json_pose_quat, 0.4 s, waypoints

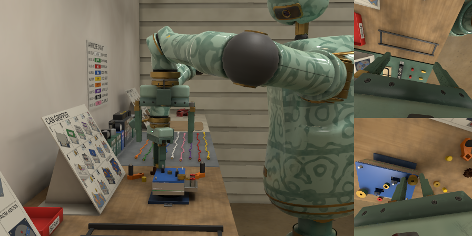R 477 -76 90, 1 1 -100, 49 -87 0, 32. L 423 254 233, 1 1 -100, -100 -3 -1, 108. Base. Camera 324 1140 384, 8 -99 -12, -100 -8 0
{"right": {"position": [0.477, -0.076, 0.090], "rotation": [0.002, -0.967, -0.253, -0.005], "gripper": 0.032}, "left": {"position": [0.423, 0.254, 0.233], "rotation": [0.009, -0.719, 0.695, 0.002], "gripper": 0.108}, "base": [0.000, 0.000, 0.000]}

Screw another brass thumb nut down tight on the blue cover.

{"right": {"rotation": [0.001, -0.962, -0.272, -0.006], "gripper": 0.000}}
